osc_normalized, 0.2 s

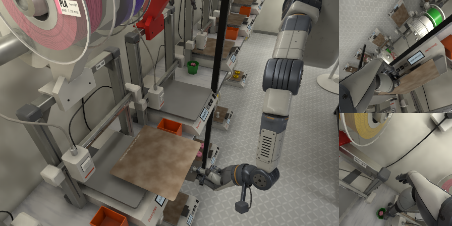R 528 -52 346, 0 0 -100, 100 0 0, 96, tips 15 -12 123, 21 106 124, 4 106 125, -13 107 122, -28 104 102. L 230 552 40, 100 -10 -1, 1 6 100, 0, tips 15 -40 124, 24 -51 126, 4 -52 124, -10 -43 56, -22 -42 51. Camera 110 978 682, 33 -67 -67, -91 -42 -2

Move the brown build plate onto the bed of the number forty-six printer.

[0.000, 0.000, 0.000, 0.000, 0.000, 0.000, -1.00, 0.000, 0.000, 0.000, 0.000, 0.000, 0.000, 0.000, 0.000, 0.000, 0.000, 0.000, 0.000, 0.000, 0.000, 0.000, 0.192, 0.178, -0.014, -0.008, -0.010, 0.025, 1.00, 0.000, 0.000, 0.000, 0.000, 0.000, 0.000, 0.000, 0.000, 0.000, 0.000, 0.000, 0.000, 0.000, 0.000, 0.000]
